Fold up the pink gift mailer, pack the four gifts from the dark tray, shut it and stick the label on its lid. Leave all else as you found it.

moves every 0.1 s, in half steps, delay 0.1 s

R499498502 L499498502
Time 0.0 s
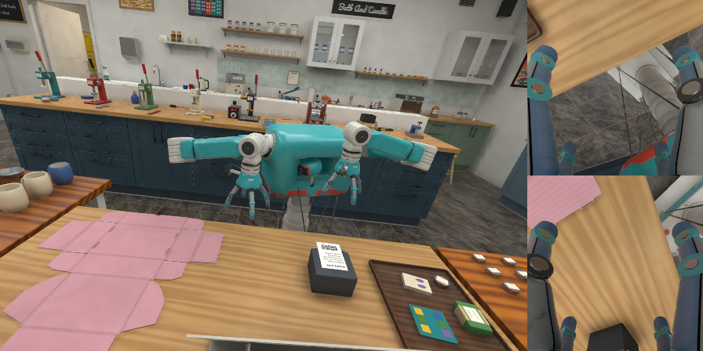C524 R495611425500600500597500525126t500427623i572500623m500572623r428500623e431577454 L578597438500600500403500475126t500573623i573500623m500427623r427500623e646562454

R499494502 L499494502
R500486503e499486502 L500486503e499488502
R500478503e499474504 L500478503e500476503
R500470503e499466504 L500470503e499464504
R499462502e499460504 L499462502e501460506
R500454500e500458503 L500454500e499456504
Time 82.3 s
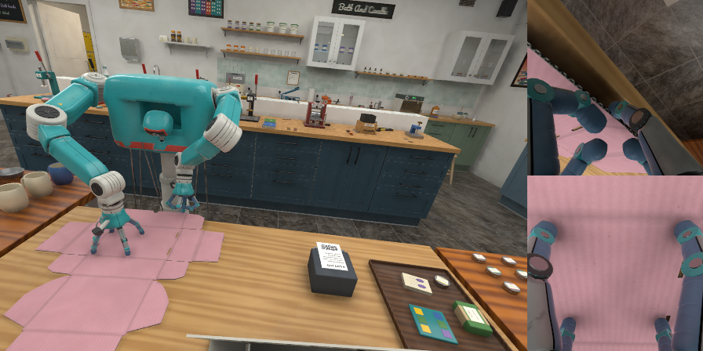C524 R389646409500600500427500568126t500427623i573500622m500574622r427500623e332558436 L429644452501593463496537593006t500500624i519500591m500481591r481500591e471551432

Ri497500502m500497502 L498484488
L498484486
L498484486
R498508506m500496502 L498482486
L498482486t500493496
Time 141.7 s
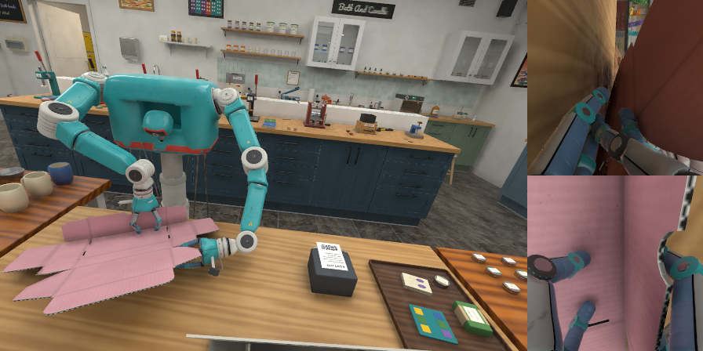C524 R405643428501600499537501593064t500461623i540500624m500538623r461500622e341555437 L445635383404511473512430430000t500479613i517500630m500474632r486500630e498582453

R498522504m500501500 Lr491500501
R498524506 Lr491500502
R498528506t500499501 Lr490500502
R498530506r497500502 Lr490500502
R496528506 Lr491500502
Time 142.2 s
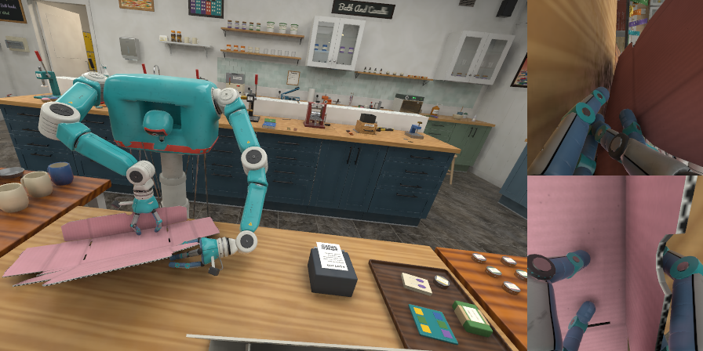C524 R405645428501600497537503593066t500461622i540500624m500540623r461500622e342556437 L445635384404511473512430430000t500479613i517500630m500474632r484500630e498582453

hold
hold
R496520508508500504500t500499502r496500503
hold
hold
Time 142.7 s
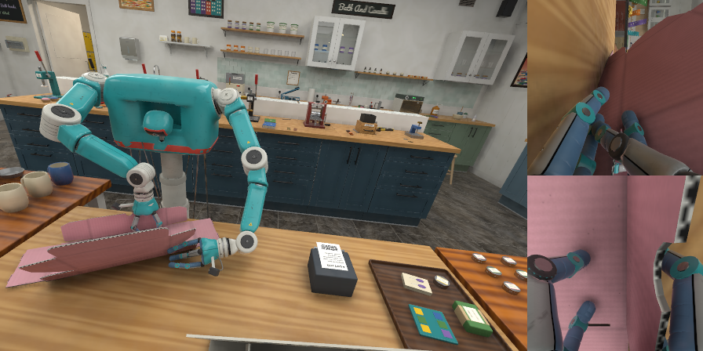C524 R405646427501600498537502593066t500460624i540500624m500540623r462500623e342557438 L445635383404510473513430430000t500479613i517500630m500474632r481500631e498582453

Rr495500502 Lr495500501
Lr496500501
Rt500499500r494500502 L494496498
L488494496500500498500
L482492496r497500500
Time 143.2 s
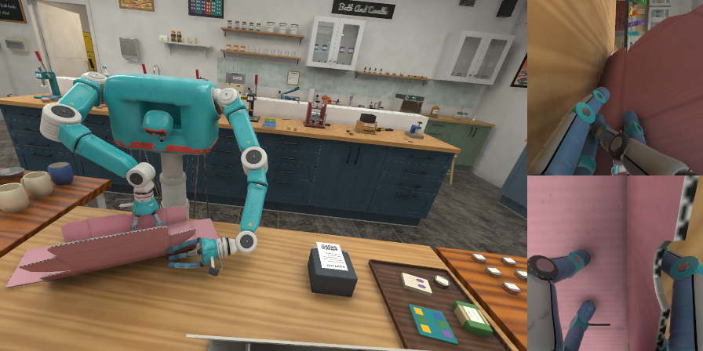C524 R405646427501600498537502593066t500460624i540500624m500540623r462500623e342557438 L444634382404511473512430430000t500479613i517500630m500474632r480500631e498582452

Rr493500502 L482492496r497500500
L482492496500502498500
L480492497
L480488504502500498500r497500501
Rr492500502 L483480520
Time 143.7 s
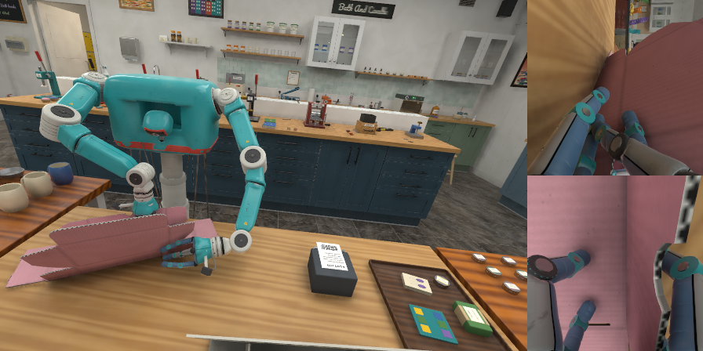C524 R405646427502600498537501593066t500460623i540500624m500540623r462500623e342557438 L439633382404512474511430429000t500479613i517500630m500474632r480500631e498580451

L487476530500498496500r499500500
L487474532r497500500
Rr491500502 L487478530500500496500
L487484528r498500500
Rt500498500 L487488526502500498500
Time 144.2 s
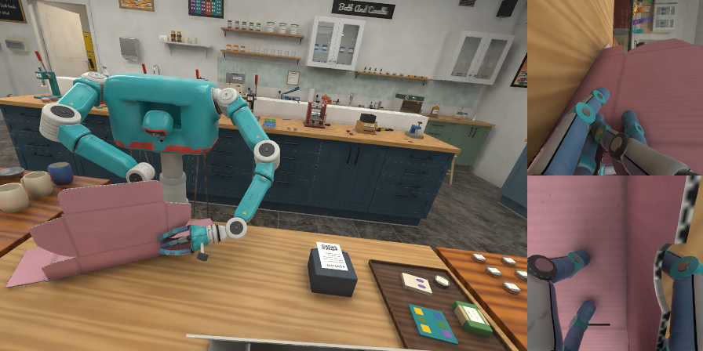C524 R405646427502600498537501593066t500460623i540500624m500540623r462500623e342557438 L436628390405514473509430429000t500479613i517500630m500474632r481500631e510575456

L489488524502500498500r499500500
Rr490500502 L489492524r499500500
L487494524502500496500m500506499r501500500
Rr490500502 L487496522m500507499
L487498522502500496500m500508499r502500500
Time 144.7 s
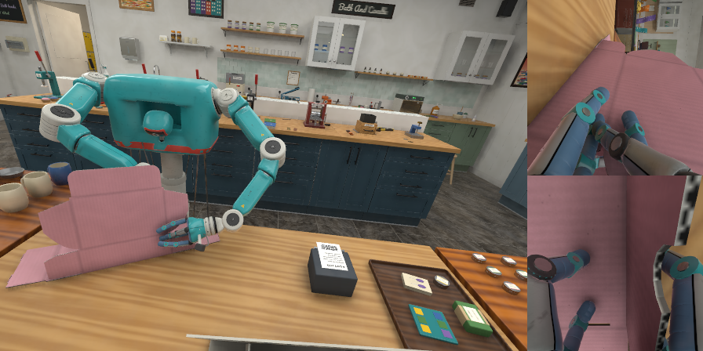C524 R405646427502600498537501593066t500460623i540500624m500540623r461500623e342557437 L433626396405517473507430429000t500479613i517500630m500475631r481500631e514573458

Rt500499500r490500502 L487500522502500496500m500506499
Rr489500502 L489500522502502496500m500504500r501500500
L492500518
L496500508502500498500
L500500504m500507499
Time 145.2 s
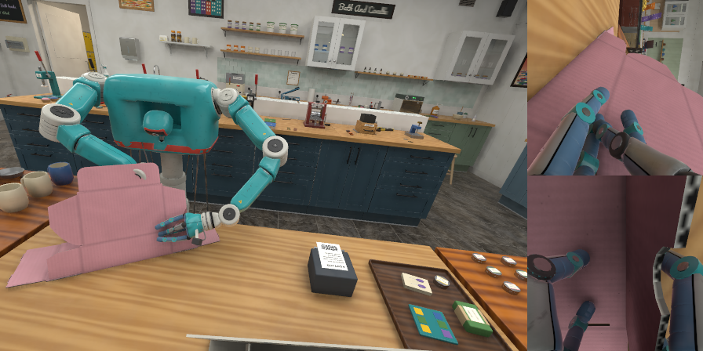C524 R405646428502600498537501593066t500460623i540500624m500540623r461500623e341557437 L430627400406520474505431428000t500481614i517500630m500474632r482500631e516572460

Rr489500502 Lm500508498
Lm500509498
L498502504m500510498
Rt500500501 L496504508500500498500m500507498
L494506512m500504499
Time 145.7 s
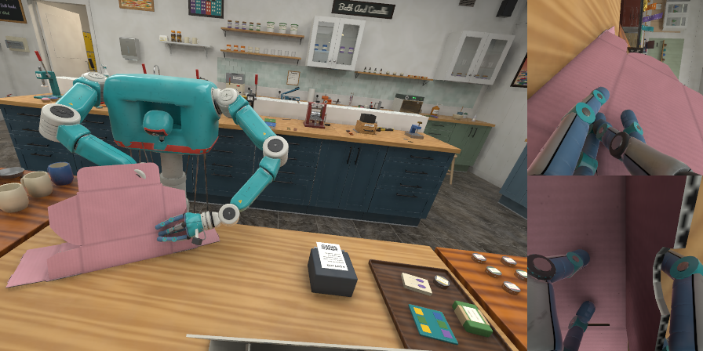C524 R405646428502600498537501593066t500460623i540500624m500540623r461500623e341557437 L430627401406521474505431428000t500481614i517500630m500477631r482500631e516572460

L494508512502500498500
Rr488500502 L494510514502500498500m500506499
L494512516m500507499e500502500
L494514516500500498500m500507499e500502500
L494516516502500496500t500494495m500505499e498506504
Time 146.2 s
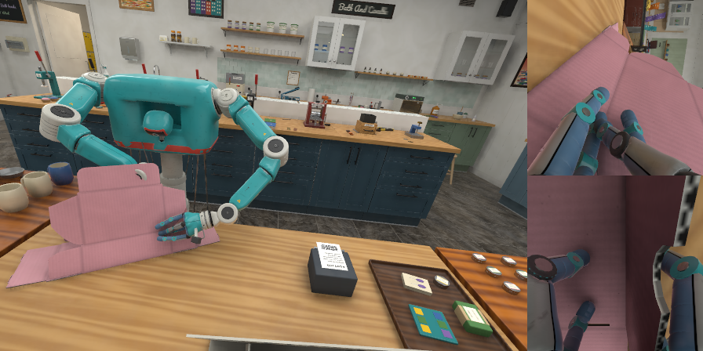C524 R405646428502600498537501593066t500460623i540500624m500540623r461500623e342557437 L429629403406523474503431428000t500482615i517500630m500478631r482500631e517572460

L496514514t500494495m500507499
hold
Lt500494495m500507498
Lt500494495m500505499
Lt500494495m500504499
Lt500495496m500503499
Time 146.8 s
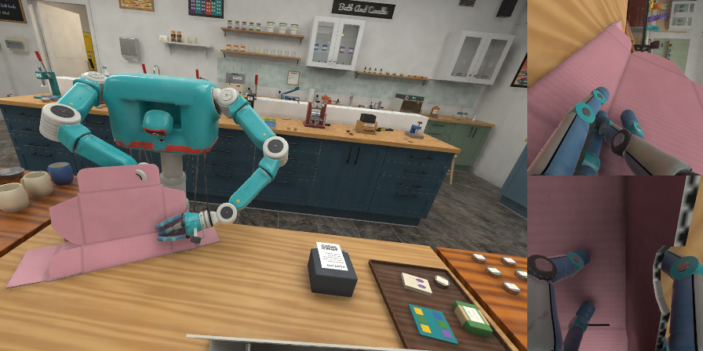C524 R405646428502600498537501593066t500460623i540500624m500540623r460500623e342557438 L428630404406524474503432427000t500484616i517500630m500480631r482500631e517573461

hold
Lm500504499
Lm500505499
Rr487500502
Lm500506498
hold
Rt500501500 Lm500507498
hold
hold
Lm500507498
Lm500508498
hold
hold
Lm500509498
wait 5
Rr486500502
hold
Lm500510497
hold
hold
Lm500511497
hold
hold
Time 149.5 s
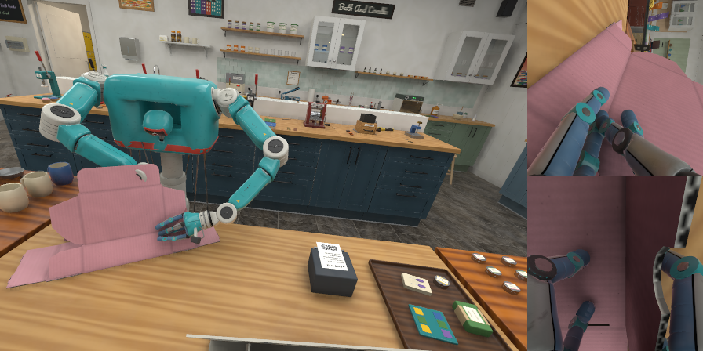C524 R405646428502600498537501593066t500460623i540500624m500540623r460500623e342557438 L428630404406524474503432427000t500484616i517500630m500481631r482500631e517573461

Lm500512496
hold
Lm500512496
Lm500512496
hold
Rt500502499
hold
Lm500513496
Rt500499500
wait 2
Rt500499501
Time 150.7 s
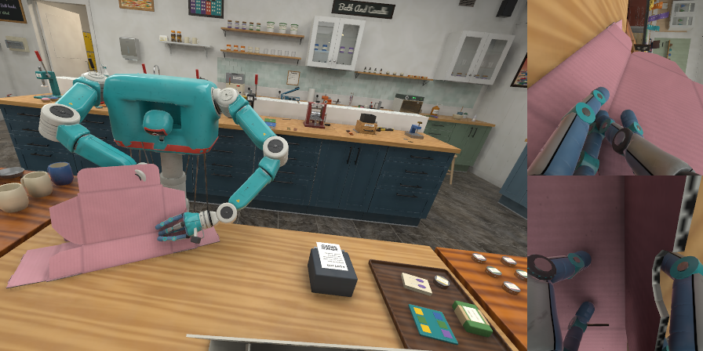C524 R405646428502600498537501593065t500461623i539500623m500540623r460500623e341557438 L428630405406524474503432427000t500484617i517500630m500481631r482500631e517573461

Ri500500499 Lm500514496
hold
Rt500498501
hold
hold
Lm500515495
Rr487500502
Rt500497500
Rr488500502 Lm500515495
Rt500497501i500500501
Rr488500503
hold
Lm500516495
Rr488500502
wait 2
Rt500498500
hold
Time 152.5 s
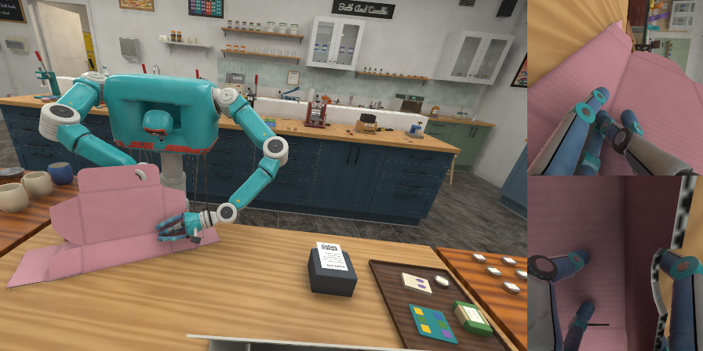C524 R405646428502600498538501593066t500460623i540500624m500540623r460500624e341557437 L428630405407524474503432427000t500485617i517500630m500481631r482500631e517573461

hold
Lm500516494
hold
Rr488500501 Lm500517494
hold
hold
Rt500499500r489500501
hold
hold
Rr489500502
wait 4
Rr490500502
hold
Rt500500501 Lm500517494
Rr490500503
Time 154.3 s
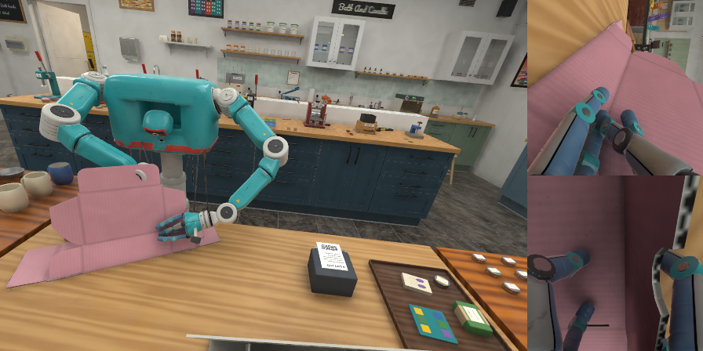C524 R405646428502600498538501593066t500460623i540500624m500540623r460500623e341557438 L428630405406524474503432427000t500485617i517500630m500482631r482500631e517573461

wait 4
Rr490500502
Lm500518494
hold
hold
hold
Rt500501500
hold
hold
Rt500501499
hold
Rr491500501
hold
hold
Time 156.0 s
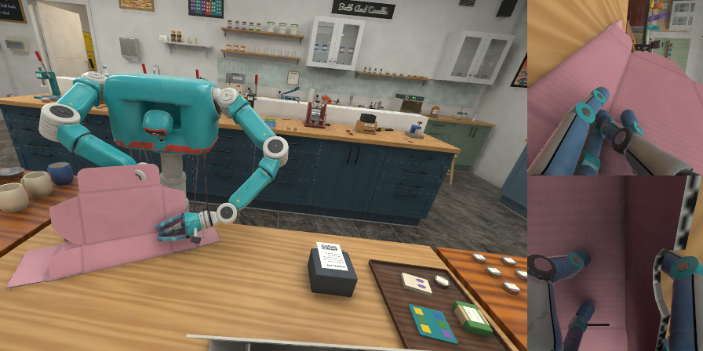C524 R405646428502600498537501593065t500461622i540500623m500540623r460500623e341557438 L428630405406524474503432427000t500485617i517500630m500482631r482500631e517573461

Rt500499501r491500502
hold
Ri500500499
hold
Lm500519493
hold
Ri500500501r491500503
Rt500498501
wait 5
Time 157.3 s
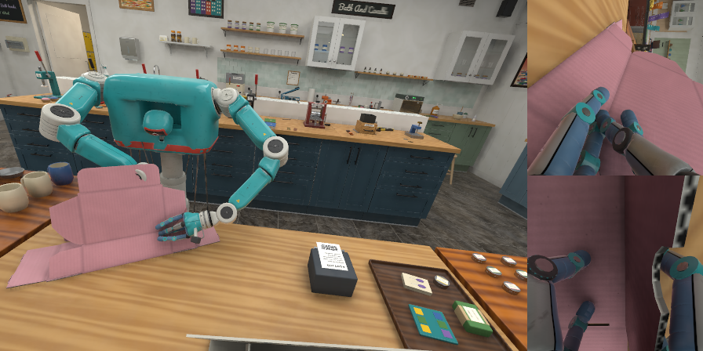C524 R405646428502600498538501593065t500461623i539500624m500540623r460500623e341557438 L428630405406524474503432427000t500485617i517500630m500482631r482500631e517573461

Rr491500502
hold
Rt500497500
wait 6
Rt500499501
hold
hold
hold
hold
Rt500499500
hold
hold
Rr491500501
hold
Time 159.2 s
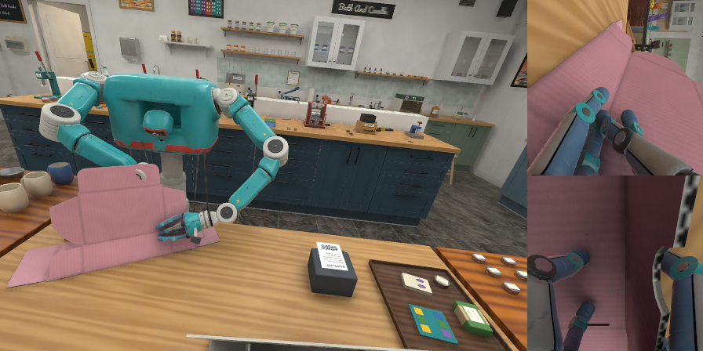C524 R405646428502600498537501593066t500460623i539500624m500540623r460500623e341557438 L428630405406524474503432427000t500485617i517500630m500482631r482500631e517573461

hold
hold
Rt500500501r491500502
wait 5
Lm500519492
hold
Rt500500499
hold
Lm500519492
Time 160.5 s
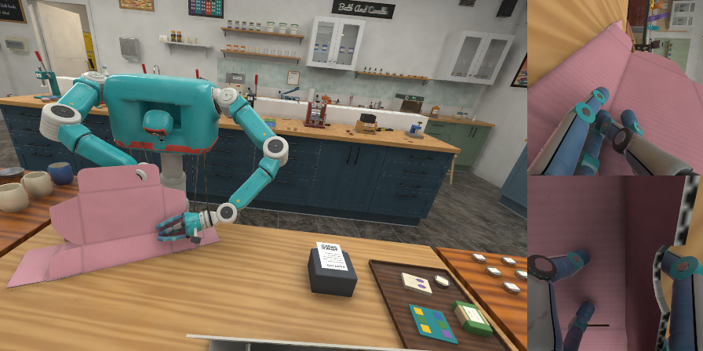C524 R405646428502600498537501593066t500460623i539500624m500540623r460500623e342557438 L428630405406524474503432427000t500485617i517500630m500482630r482500631e517573461

Rt500501500
Rt500501501r492500503 Lm500520492
Ri501500499
hold
hold
Lm500521492
hold
hold
Rt500501500 Lm500520493
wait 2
Lm500520493
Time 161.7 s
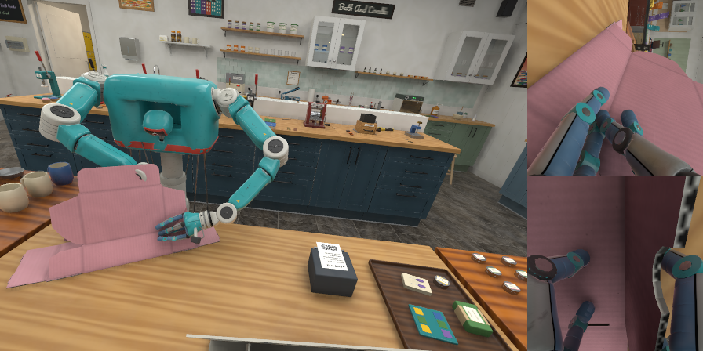C524 R405646428502600498537501593066t500460623i540500623m500540623r460500623e341557438 L428631405406524474503432427000t500485617i517500630m500482631r482500631e517573461

hold
hold
Rt500502500
Ri499500501
hold
Lm500519493
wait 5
Rr491500502
Lm500519492
hold
hold
hold
Lm500519493
hold
hold
Rt500503499
Rr492500501
hold
Rt500501500
Rr492500502
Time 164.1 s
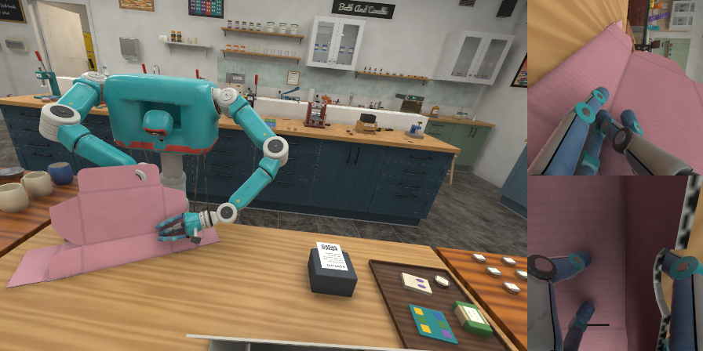C524 R405646428502600498537501593064t500462622i539500623m500540623r460500622e341557438 L428630405406524474503432427000t500485617i517500630m500483630r482500631e517573461

Rt500500501 Lm500519493
Ri501500499
Rt500499501
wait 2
Rt500498501r492500503
Ri500500501 Lm500519494
hold
Rt500497500
Lm500519493
Lm500520492
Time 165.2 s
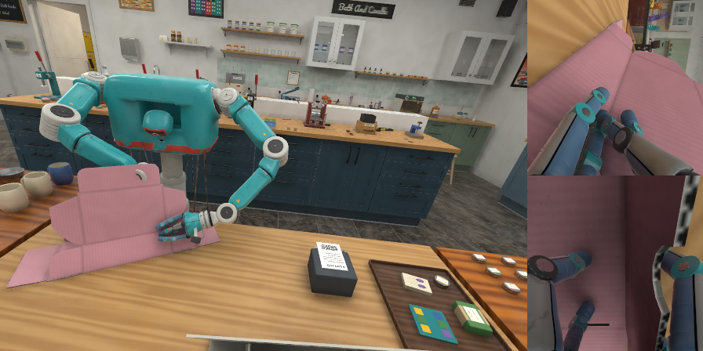C524 R405646428502600498538501593066t500460623i540500624m500540623r460500623e341557438 L428630405406524474503432427000t500486618i517500630m500483631r482500631e517573461

hold
Rt500498501 Lm500517494
Lm500518493
hold
Lm500517493
hold
Lm500517494
Rt500497500
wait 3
Rt500499500
Rr491500501
hold
hold
Rt500500501 Lm500517494
hold
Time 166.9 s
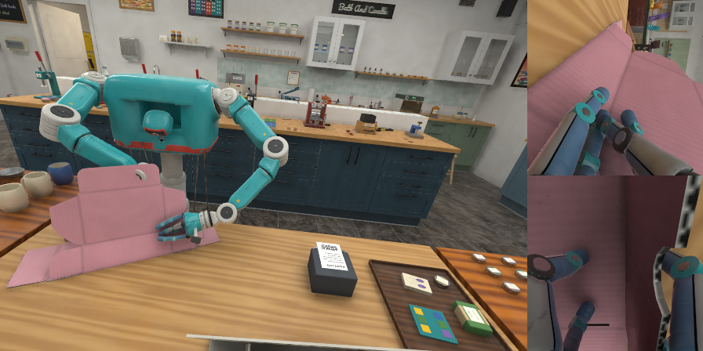C524 R405646428502600498537501593067t500459623i540500624m500540623r460500623e342557438 L428630405406524474503432427000t500485617i517500630m500483631r482500631e517573461

hold
Rr491500502
hold
hold
Rt500501500
hold
hold
Rr492500503 Lm500516494
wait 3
Rt500502500
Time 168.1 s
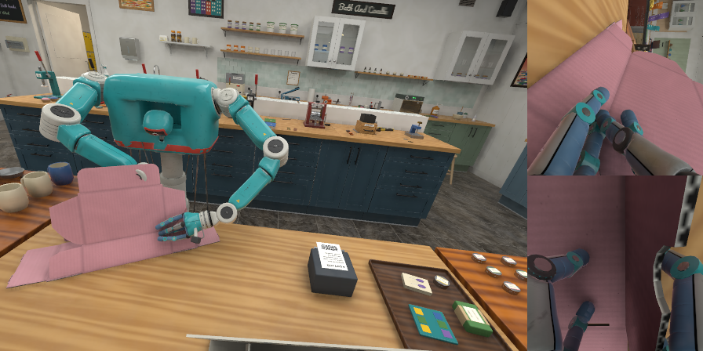C524 R405646428502600498537501593067t500459623i540500624m500540623r460500623e341557438 L428630405406524474503432427000t500485617i517500630m500483630r482500631e517573461

hold
hold
hold
Lm500516495
Rt500503500
hold
hold
Lm500515495
hold
hold
Rr491500502
Rt500503500
Rt500504500
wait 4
Lm500514495
hold
Lm500514494
hold
hold
Lm500516494
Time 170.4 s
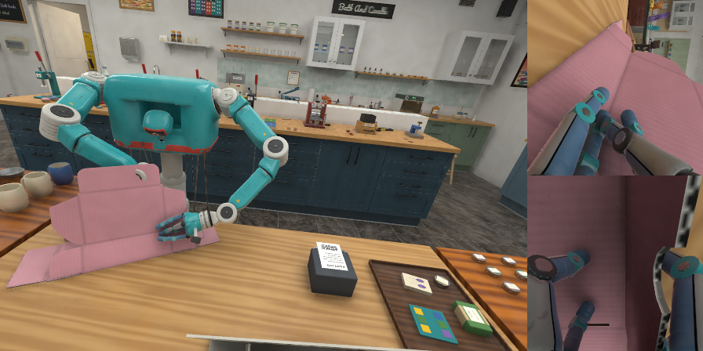C524 R405646428502600498537501593066t500460623i540500624m500540623r460500623e341557438 L428630405406524474502432427000t500485617i517500630m500482630r482500631e517573461

hold
Rt500504499
hold
L504498496
L510492484500500502500
L513486476
Rt500500501 L513482472498500502500
Rt500499501 L515482468498500502500m500517495
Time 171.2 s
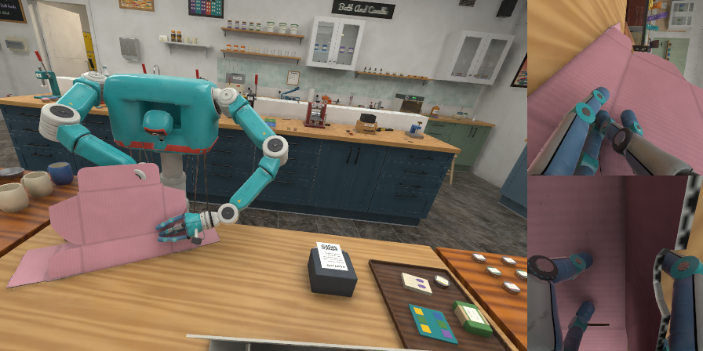C524 R405646428502600498537501593063t500463622i540500624m500540623r460500623e341557437 L430628401406524474503432427000t500484617i517500630m500482630r482500631e516571459

Rt500498501r492500502 L513490468500500504500
L513494468m500514496
Rt500497500 L515494468498498502500m500507498
L519496472m500503499
Rt500496500 L521500475500500502500m500502500
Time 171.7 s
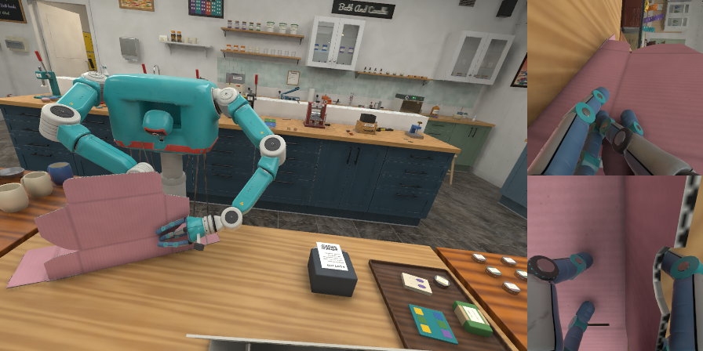C524 R405646428502600498537501593063t500463623i540500624m500540623r460500623e341557438 L434626392406521474505431428000t500484616i517500630m500480631r482500631e513571456

Rt500496501 L523502475
L523502475m500504499
L521500475m500503499
L521500475
Rt500496501 L516498484m500504499
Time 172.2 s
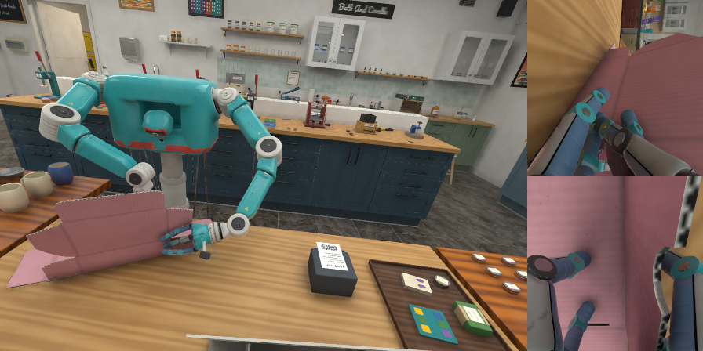C524 R405646428502600498538501593065t500461623i540500624m500540623r460500623e341557438 L440627386406520474505431428000t500483615i517500630m500477631r482500631e509572453

L506498494m500503500
Lm500502500
Lm500504499
Lm500505499
Rt500495501
hold
L502500498
hold
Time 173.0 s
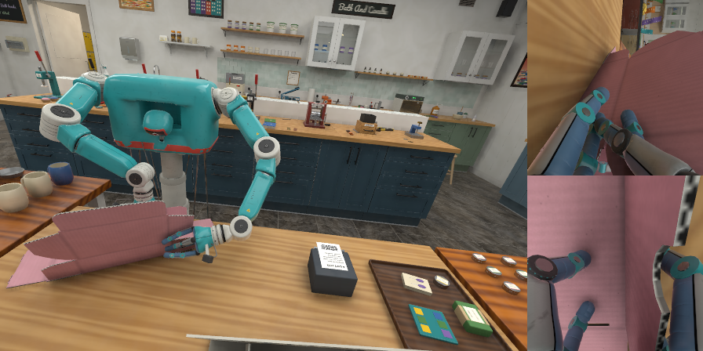C524 R405646428502600498538501593065t500461623i540500624m500540623r460500623e342557438 L441627384406520474505431428000t500482615i517500630m500476632r482500631e508572453

hold
hold
Rt500494501
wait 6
Rt500494500
Rt500493500
hold
R496506506504498504500t500496500 L506498498
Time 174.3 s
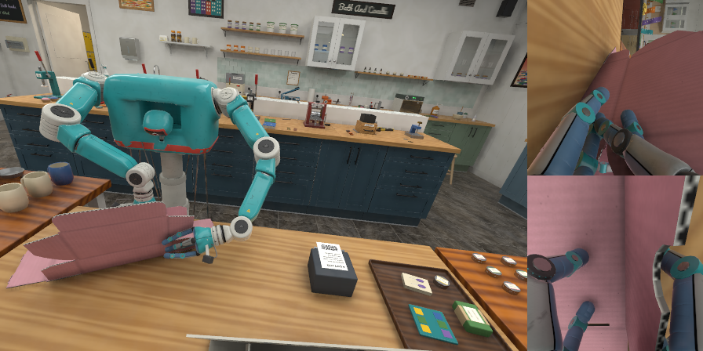C524 R405646428502600498538501593070t500457623i540500624m500540623r460500623e341557438 L441628384406520474505431428000t500482615i517500630m500476632r482500631e508572453

R496494504504496504500t500505500i492500499m500493499r505500500 L516500496
R500484502504494504500t500514498i483500496m500484497r517500497 L522500495
R502474500502494504500t500520496i475500492m500476493r528500492 L522500495
R498468504t500501500i505500501m500504501r498500500 L520498498
R494466512t500497502i510500503m500509503r491500502 L520500498
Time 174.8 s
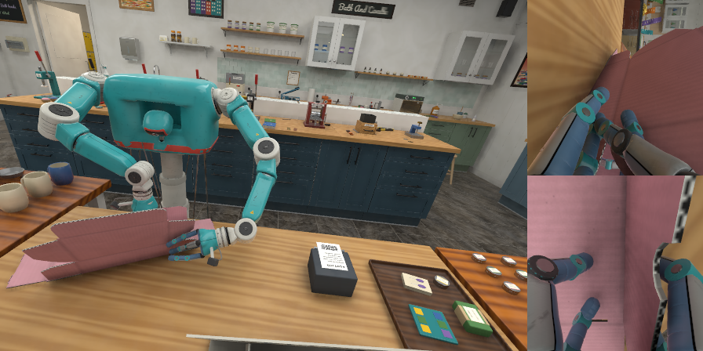C524 R405643428500600500534500594039t500470621i523500619m500523619r477500620e341554437 L446628383406520474505431428000t500482615i517500630m500476632r482500631e508573453

R492466518t500494502i514500504m500513504 L522500497
R491468520t500498501m500506501r494500501 L522498497
R494478516 L514498498
R498488508i501500500
hold
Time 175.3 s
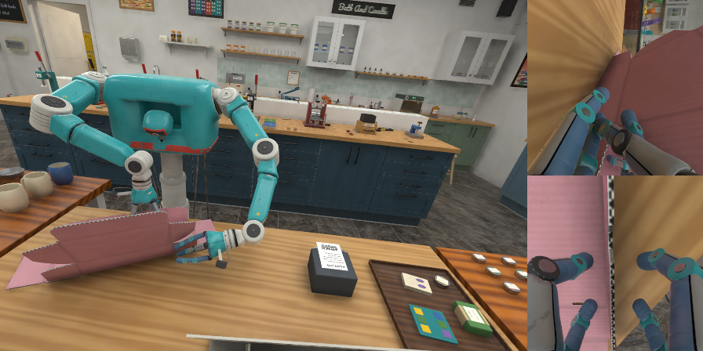C524 R403636432500600500534500594059t500464623i536500623m500536623r464500623e338550435 L451629382406520474505431428000t500482615i517500630m500476632r482500631e507573453

Rt500502500i498500500m500498500r502500500
Rt500506500i495500500m500495500r505500500 L500496502
Ri495500500
Rt500506500i495500500m500495500r505500500
Rt500505500i495500500m500495500r505500500
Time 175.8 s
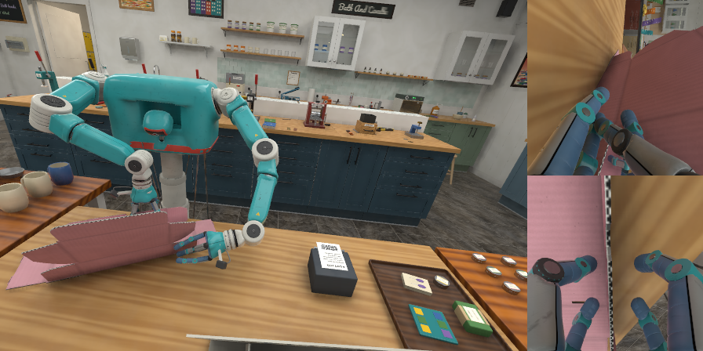C524 R403636432500600500534500594049t500470623i532500623m500532623r468500623e338550435 L451629382406520474505431428000t500482615i517500630m500476632r482500631e507573453

Ri495500500m500495500r505500500
Rt500504499i494500499m500494499r505500499
Rt500501500i499500500m500499500r501500500
Rt500502500i498500500m500499500r501500500
Rt500504500i491500500m500491500r509500500
Rt500505500i490500500m500490500r510500500
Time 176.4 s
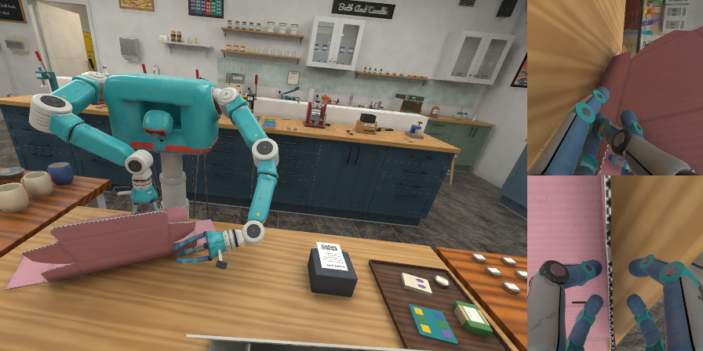C524 R403636432500600500534500594039t500474623i526500623m500526623r473500623e338550435 L451629382406520474505431428000t500482615i517500630m500476632r482500631e507573453

Rt500505500i495500500m500495500r505500500
Rt500505500i496500500m500496500r505500500
Ri499500500m500499500r501500500
Rt500506498i489500496m500489496r510500496
Rt500501499i498500499m500498499r502500499
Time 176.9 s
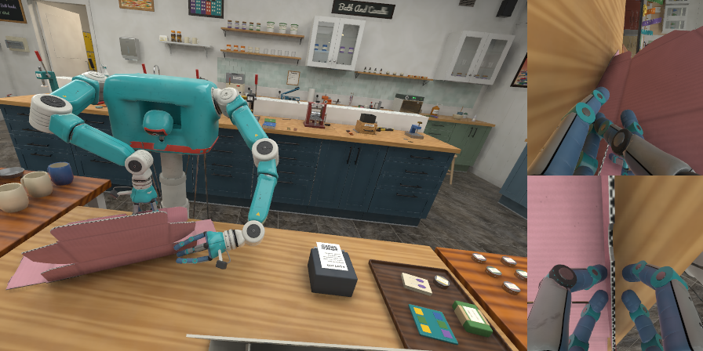C524 R403636432500600500534500594023t500482623i518500623m500518623r482500623e338550435 L451629382406520474505431428000t500482615i517500630m500476632r482500631e507573453

Rt500506497i490500496m500491496r510500496
Rt500510495i487500493m500488493r513500493
Rt500511495i485500492m500486492r515500492
Rt500510495i484500490m500485491r516500490
Rt500512492i479500484m500479485r523500484
